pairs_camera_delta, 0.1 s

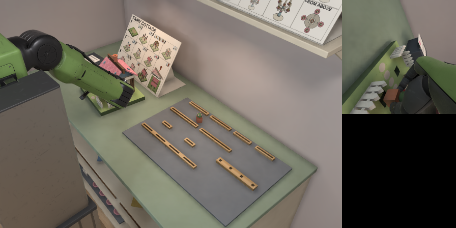R -326 -101 1647, 43 46 78, -56 -54 63, 10, tips 15 28 124, 15 62 125, 7 44 63, -10 42 56. Base. Camera 1859, 1 -77 -64

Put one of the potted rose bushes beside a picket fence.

position x=+2 y=+2 z=+2 rotation rx=+0.0 ry=-0.1 rz=-0.6 grip=-10 thumb thumb_x=+1 thumb_y=+12 thumb_z=-3 index index_x=+2 index_y=-12 index_z=-3 middle middle_x=+0 middle_y=+0 middle_z=+0 ring ring_x=+0 ring_y=-1 ring_z=+1 | base forward=+0 left=+0 turn_left=+0.0
